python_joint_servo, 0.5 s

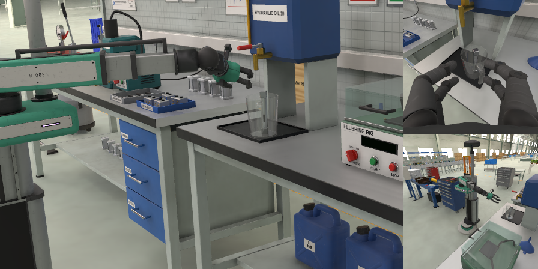R joints -66 71 101 60 -60 16, 191 784 233, -49 76 -44, 84 54 0, 50, tips 18 -33 147, 18 33 147, -18 33 147, -18 -33 147. Torso joints 861. Camera 2078 -405 610, -85 46 -24, 49 87 -7
arm.servo_j([-1.160, 0.071, 0.101, 1.039, -1.050, 0.283])
arm.gripper.move(0.050)
arm.move_thumb(0.018, -0.033, 0.147)
arm.move_index(0.018, 0.033, 0.147)
arm.move_middle(-0.018, 0.033, 0.147)
arm.move_ring(-0.018, -0.033, 0.147)
torso.move(0.861)

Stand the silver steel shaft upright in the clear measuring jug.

arm.servo_j([-1.159, 0.068, 0.098, 1.035, -1.038, 0.290])
arm.gripper.move(0.051)
arm.move_ring(-0.018, -0.034, 0.147)
